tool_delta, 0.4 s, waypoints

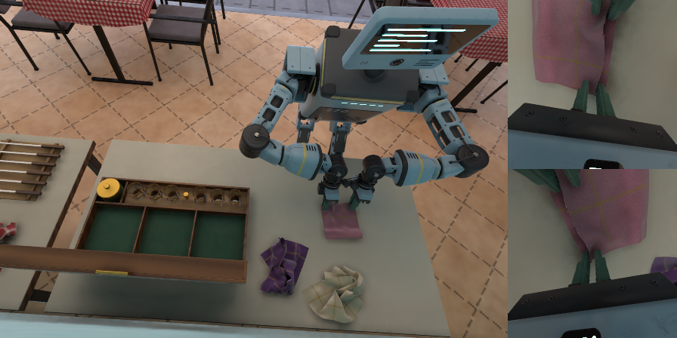R 354 999 416, 4 94 -34, -5 -33 -94, 11. L 468 1000 420, -8 94 -33, 5 33 94, 15. Base. Camera 1022, 5 86 50, 100 -6 0

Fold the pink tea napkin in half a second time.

R501499497499500500519 L500500498500500500515 B500500500
